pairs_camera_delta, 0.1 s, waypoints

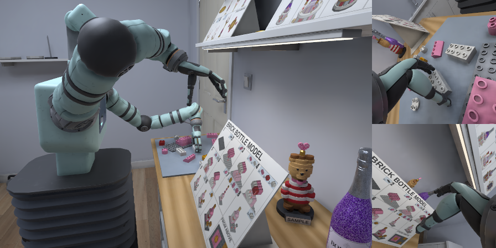R 57 -71 649, 23 97 5, 97 -22 -14, 81, tips 13 -10 103, 18 89 104, 3 89 105. L 54 123 1238, 1 96 29, -17 -28 94, 78, tips 13 6 104, 18 -84 105, 3 -85 105. Base. Camera 504, -2 -96 -29

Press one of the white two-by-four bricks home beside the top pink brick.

R: position x=+0 y=+0 z=+0 rotation rx=+0.0 ry=-0.2 rz=+0.2 thumb thumb_x=+0 thumb_y=+0 thumb_z=+0 | L: position x=+0 y=+2 z=+0 rotation rx=+0.0 ry=-0.4 rz=-0.3 grip=-1 thumb thumb_x=+0 thumb_y=+0 thumb_z=+0 index index_x=-1 index_y=+0 index_z=+0 middle middle_x=+0 middle_y=+0 middle_z=+0 | base forward=+0 left=+0 turn_left=+0.0
